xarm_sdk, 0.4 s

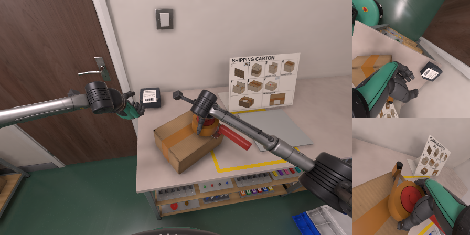R 499 -125 969, 3 -1 -100, 83 -56 3, 96, tips 18 -13 122, 21 111 121, 3 103 126, -13 100 121, -28 99 105. L 543 170 1059, 96 -20 -21, 20 -4 98, 28, tips 15 -25 124, 21 -68 125, 4 -68 126, -12 -69 122, -28 -71 109. Base. Head 0 45. Camera 92 0 1429, 69 0 -72, 0 -100 0
right.set_servo_cartesian([499.2, -125.1, 969.0, 178.3, -0.3, 56.0])
right.set_gripper_position(850)
right.move_thumb(18.0, -12.7, 121.9)
right.move_index(21.3, 110.7, 120.8)
right.move_middle(3.4, 102.9, 125.7)
right.move_ring(-12.6, 100.3, 121.5)
right.move_little(-27.5, 99.2, 104.5)
left.set_servo_cartesian([543.3, 169.7, 1059.5, 102.0, -0.1, 78.5])
left.set_gripper_position(251)
left.move_thumb(15.0, -24.9, 124.4)
left.move_index(21.0, -68.0, 125.5)
left.move_middle(3.8, -68.5, 125.6)
left.move_ring(-12.3, -68.9, 121.8)
left.move_little(-27.6, -70.9, 109.4)
base.move(0.0, 0.0, 0.0)
head.move(0.0, 45.0)

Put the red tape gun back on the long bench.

right.set_servo_cartesian([500.7, -125.0, 980.8, 178.0, -0.2, 55.9])
right.set_gripper_position(809)
right.move_thumb(12.1, 12.5, 125.1)
right.move_index(20.4, 82.1, 126.7)
right.move_middle(5.2, 81.2, 124.7)
right.move_ring(-12.7, 100.1, 121.5)
right.move_little(-27.4, 99.3, 104.4)
left.set_servo_cartesian([543.1, 169.7, 1059.8, 101.9, -0.1, 78.5])
left.set_gripper_position(250)
left.move_thumb(14.8, -24.9, 124.4)
left.move_index(21.0, -68.4, 125.8)
left.move_middle(3.9, -68.9, 125.2)
left.move_ring(-12.3, -68.9, 121.4)
left.move_little(-27.5, -70.8, 109.4)
base.move(0.0, 0.1, 0.0)
